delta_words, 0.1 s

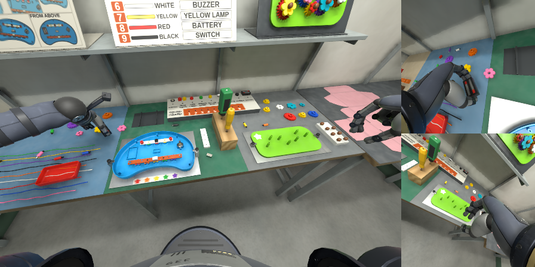R 419 264 233, 0 100 0, -10 0 100, 19, tips 15 29 124, 24 64 125, 6 63 125, -10 40 66, -21 39 60. L -428 450 419, 8 99 8, 71 -1 -70, 50, tips 15 -15 124, 23 -80 126, 6 -80 125, -10 -42 56, -22 -42 51. Base. Head 0 49. Camera 531, 0 75 66, 100 0 0

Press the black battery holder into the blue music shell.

R right 2 down 1 away 1 tipaway 0 close 1t500500500m500499500l500500500 L right 2 up 1 away 1 tipaway 0 close 15t500491499i500506500m500505499r500501501l500500500 B481499539 E500499
